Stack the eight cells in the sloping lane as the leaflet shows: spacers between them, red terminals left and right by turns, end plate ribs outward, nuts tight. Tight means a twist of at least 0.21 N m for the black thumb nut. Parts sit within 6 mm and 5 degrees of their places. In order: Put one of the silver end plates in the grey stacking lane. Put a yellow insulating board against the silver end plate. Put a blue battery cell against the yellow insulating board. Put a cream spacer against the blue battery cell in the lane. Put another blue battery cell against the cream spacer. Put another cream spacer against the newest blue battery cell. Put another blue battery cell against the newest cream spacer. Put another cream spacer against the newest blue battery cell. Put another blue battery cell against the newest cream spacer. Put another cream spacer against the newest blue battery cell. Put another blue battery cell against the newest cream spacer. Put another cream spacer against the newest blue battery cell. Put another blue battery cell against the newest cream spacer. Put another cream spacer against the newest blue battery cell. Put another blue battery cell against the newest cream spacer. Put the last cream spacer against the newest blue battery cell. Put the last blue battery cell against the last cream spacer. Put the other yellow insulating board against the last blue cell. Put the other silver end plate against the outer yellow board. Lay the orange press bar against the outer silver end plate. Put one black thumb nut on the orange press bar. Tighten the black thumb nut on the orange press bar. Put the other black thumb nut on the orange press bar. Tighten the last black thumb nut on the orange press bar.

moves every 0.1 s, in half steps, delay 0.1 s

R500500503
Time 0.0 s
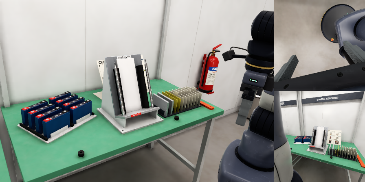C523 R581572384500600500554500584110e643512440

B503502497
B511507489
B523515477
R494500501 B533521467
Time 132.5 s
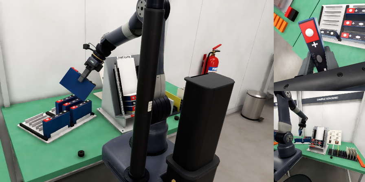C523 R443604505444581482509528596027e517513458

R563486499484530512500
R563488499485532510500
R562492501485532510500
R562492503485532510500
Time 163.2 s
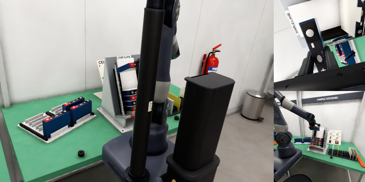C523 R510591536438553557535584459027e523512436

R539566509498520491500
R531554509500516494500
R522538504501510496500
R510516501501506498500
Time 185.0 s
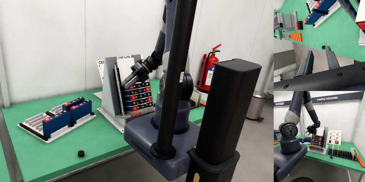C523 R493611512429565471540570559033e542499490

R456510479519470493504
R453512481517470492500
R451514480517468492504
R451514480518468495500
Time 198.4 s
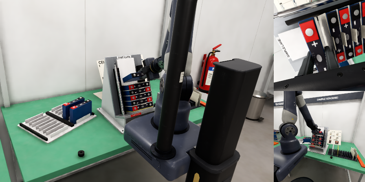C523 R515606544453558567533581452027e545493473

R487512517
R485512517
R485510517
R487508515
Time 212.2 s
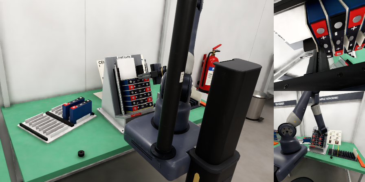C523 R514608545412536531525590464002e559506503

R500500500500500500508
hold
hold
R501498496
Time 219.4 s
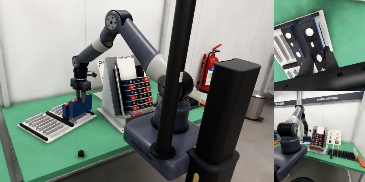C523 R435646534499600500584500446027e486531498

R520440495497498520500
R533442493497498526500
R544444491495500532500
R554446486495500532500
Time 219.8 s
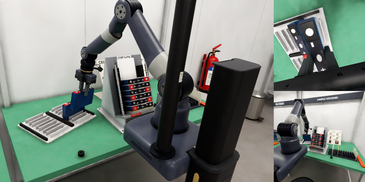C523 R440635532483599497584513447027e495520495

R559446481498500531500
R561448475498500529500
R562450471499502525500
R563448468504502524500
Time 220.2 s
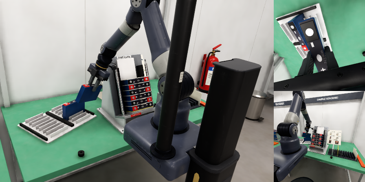C523 R452624528461592495579530446027e511507491

R562442463506504522500
R560438465507506521500
R557438466509506519500
R553436467512506518500
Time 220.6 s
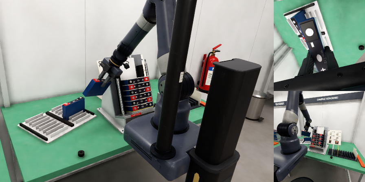C523 R465612521447585502570545445027e526497480

R551432466514508518500
R552432471516510519500
R556436478516512519500
R560442492520514518500
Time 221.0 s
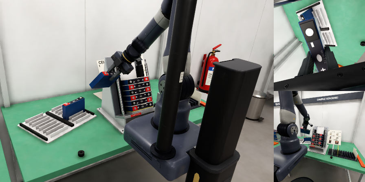C523 R476599514437576514560560446027e542491462

R562452507522518517500
R563466528523520513500
R564478547523522508500
R566492562522524504500
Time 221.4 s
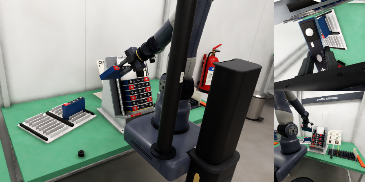C523 R489591517433566535546574450027e552492444

R566504568518526501500
R566508570515524498500
R566510570513524497500
R563512563511522497500
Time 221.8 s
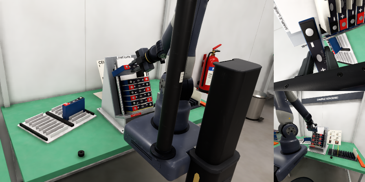C523 R503592531442560554538579453027e549491446

R559514558510520494500
R543510545507516496500
R529506531504510499500
R515500514504506501500
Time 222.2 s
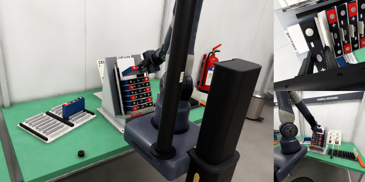C523 R514595542452559565534581452027e547491456

hold
R500494500
hold
hold
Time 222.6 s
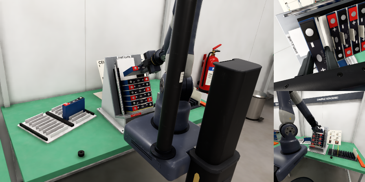C523 R515596544454559566534581452027e547491458

R498500501
R493504504503500503500
R487510511
R484514514
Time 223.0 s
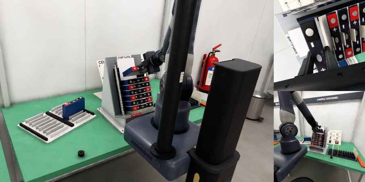C523 R514597544453558567533581452027e547491460

R483516518504498501500
R486514519
R488512520
R487510517
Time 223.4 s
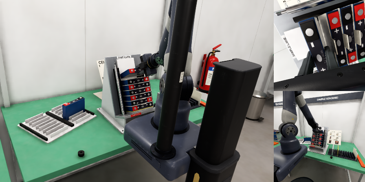C523 R511601549453558567534582453027e545492470

R485510517
R486510515
R489506511
R495502505
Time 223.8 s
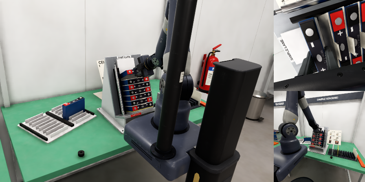C523 R508605553454558567533582453027e543494477

hold
R499496498
hold
R499494498
R498498499500498500515
R498498499500498500506
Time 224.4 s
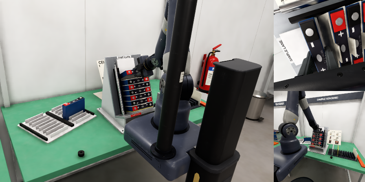C523 R508605553453558567533582453027e542494479

hold
R501496498501500502500
R501496496
R508488488
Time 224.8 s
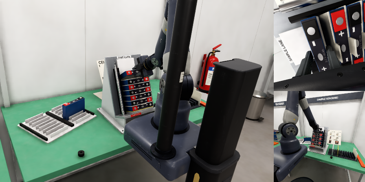C523 R507605553453558567534582453033e542495479

R517478476
R524470465
R527468464
R520476472
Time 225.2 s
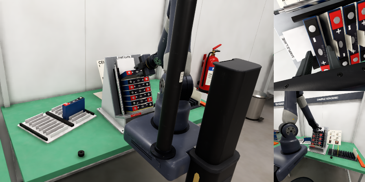C523 R510601549453557567533582453033e544493472

R513486483
hold
hold
hold
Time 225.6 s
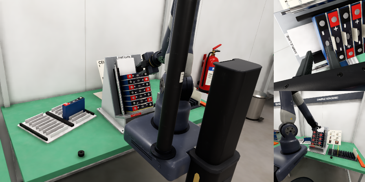C523 R513598545453557567533582453033e546491463

R508496502497504503500
R516492502494508507500
R528490510491514510500
R540492519488518513503
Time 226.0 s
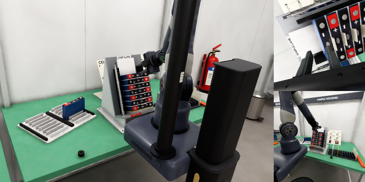C523 R515597546453558567529581450033e546491462

R555494532485522517500
R567498542484524519495
R574504548483522516500
R577510550484522514495
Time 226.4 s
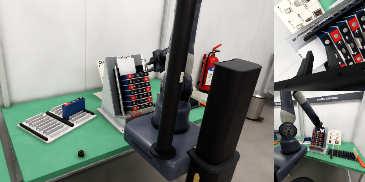C523 R528596553457560568509578438028e548491464

R581514553484522514500
R578518555484520514500
R578522557482520514500
R575524558484520512496
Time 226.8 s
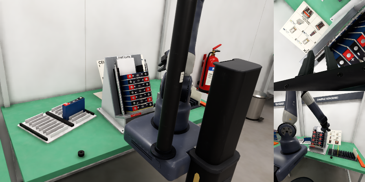C523 R545599565460564566492569428026e553494476

R573524558485518510500
R569524557487518511500
R571526557487518511500
R573528558487518511497
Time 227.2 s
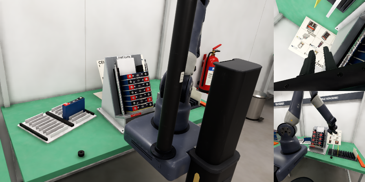C523 R560605577463568563476559423022e561499489

R574530556487518511500
R572532553487516511500
R570532553487516511500
R571532551487518511500
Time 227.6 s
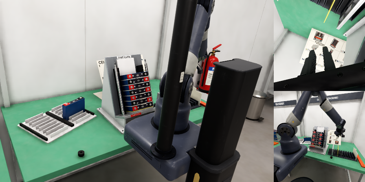C523 R576612590465572560461547421019e570507501

R569532552487518511500
R566532554487518511500
R566534556485518510500
R567538556484520512500
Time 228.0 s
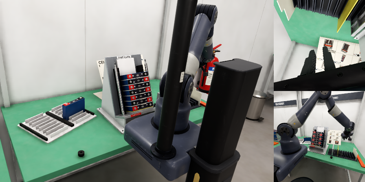C523 R591619602466575557447535422019e579518511

R568538554484522512500
R565536549485522510500
R561540548485522510500
R558544545482524512500
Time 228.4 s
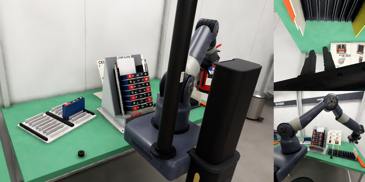C523 R606628613468579552433520428019e587534521

R551546539482524514500
R541546530484522512500
R528546520487518509500
R516546511490512506500
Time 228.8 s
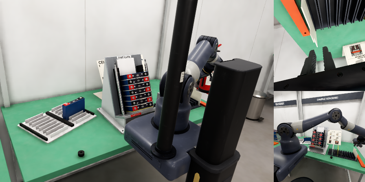C523 R616639621468583546421504439019e593554528

R507546504495506503500
R504540501
R501528498
R499518498
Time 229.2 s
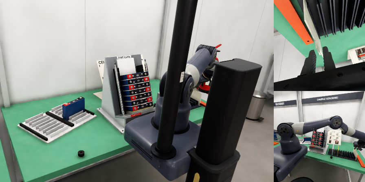C523 R618648622468584544419500442019e595566530

hold
hold
hold
R498498499500500500481
hold
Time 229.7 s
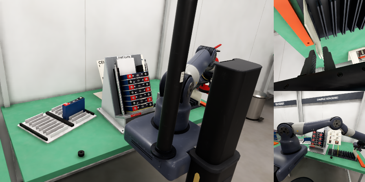C523 R618650622468584544419500442019e595568530

hold
hold
hold
hold
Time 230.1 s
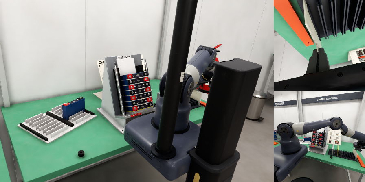C523 R618650623468584544419500442002e595568530

R499498498
hold
R497498495
hold
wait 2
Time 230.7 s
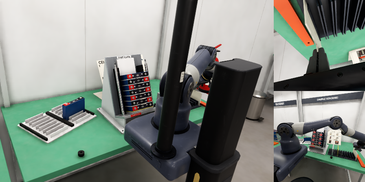C523 R618650622469584545418501442002e595567530

R497488495
R497474495
R497456497499500502500
R494444498
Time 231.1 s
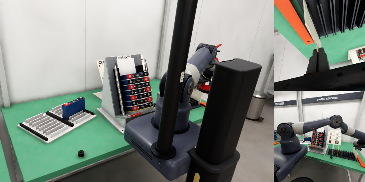C523 R618647622469584545418501442002e595565530

R494436498499498502500
R495432496502496501500
R494424492509490498500
R488418484513482497500
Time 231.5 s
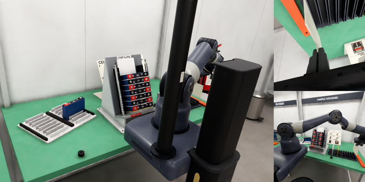C523 R617633622467583545420501440002e594557528

R480416474518476497500
R472420465521472498500
R464424457523470498500
R460432449524470496500
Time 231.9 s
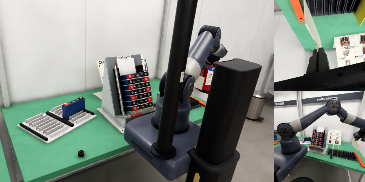C523 R612616616461577550432512428002e592542522

R456440442522472496500
R449442436521470498500
R445446435523470498500
R442448432525470499500
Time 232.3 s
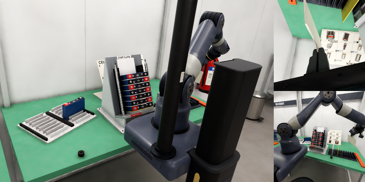C523 R602603604451569553449527418002e588525512

R441452430523472498500
R439454427523472498500
R437456427523470498500
R435460428523470498500
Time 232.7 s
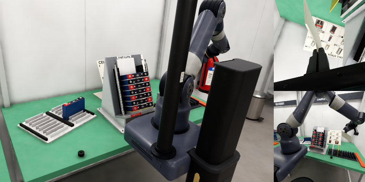C523 R590593589441560554467544416002e583513501

R435466428523472498500
R433468427525472499500
R430470424525472499500
R425474425525472499500
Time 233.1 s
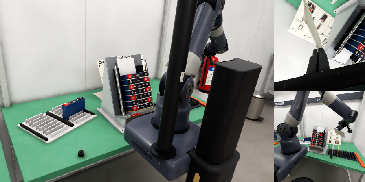C523 R576586573431551552485559421002e576504491

R422480429523472498500
R417484431524472496500
R415490439526474497500
R412496442525474499500
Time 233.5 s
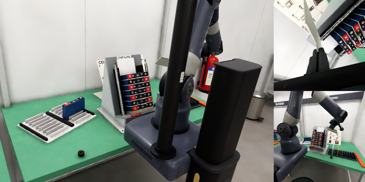C523 R559582558423544546501573432002e569498483

R411504448523476498500
R410510452524476496500
R411518453522478496500
R411522453520478495500
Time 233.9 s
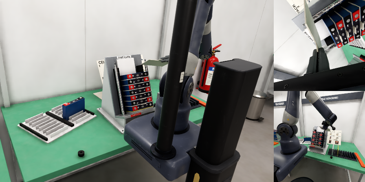C523 R540583547416538540514584448002e562495478

R417526456518480497500
R426528461516482496500
R444524470511486497500
R464518480507490498500
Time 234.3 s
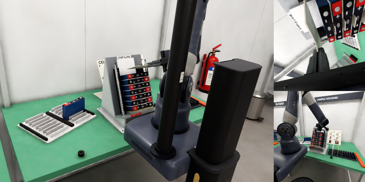C523 R523589538412536532523590462002e558495479

R482510491
R495502496
hold
hold
hold
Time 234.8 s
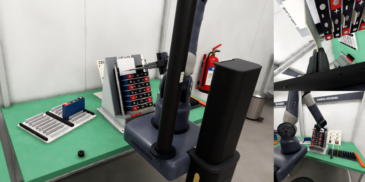C523 R519591536412536530524590464002e557495480

hold
R501500502
hold
hold
R500500500
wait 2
R497506503
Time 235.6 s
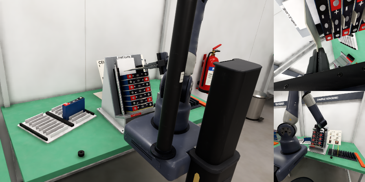C523 R519591536412536530524590464002e557495481

R493512510
R489520518
R486524519
R486524521
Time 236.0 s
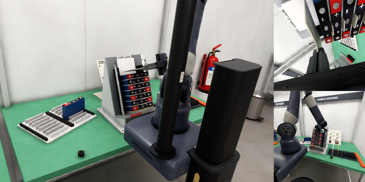C523 R518593539412536530524590464002e558497485

R485522523
R485518523
R484514519
R485514517
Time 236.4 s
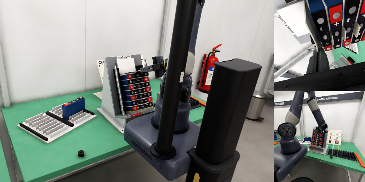C523 R515598543412536530524590464002e558500492

R487514517
R492510512
R496506507
R497502503
